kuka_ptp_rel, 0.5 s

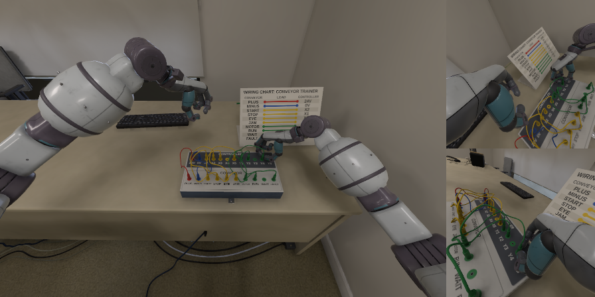R joints 60 39 -27 96 75 -72 -9, 731 -184 67, -20 28 -94, 76 65 3, 3, tips 24 40 134, 27 71 136, 9 56 78. L joints 92 42 -52 108 70 -76 27, 742 80 282, -11 -17 -98, -85 53 0, 13, tips 24 -35 133, 26 -81 135, 9 -54 93. Torso joints 415. Base. Head 0 45. Camera 225 0 629, 71 0 -71, 0 -100 0

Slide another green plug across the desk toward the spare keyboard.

R: PTP_REL {A1 4.88, A2 1.32, A3 1.56, A4 -2.06, A5 3.28, A6 -4.44, A7 -0.36}
R: GRIP(12.7)
R: SET_thumb({thumb_x -0.1, thumb_y -2.5, thumb_z -0.8})
R: SET_index({index_x -1.2, index_y 7.7, index_z -0.3})
R: SET_middle({middle_x 0.0, middle_y -0.9, middle_z 11.9})
L: PTP_REL {A1 6.58, A2 3.65, A3 -0.05, A4 0.65, A5 -1.71, A6 -6.12, A7 -1.66}
L: GRIP(12.8)
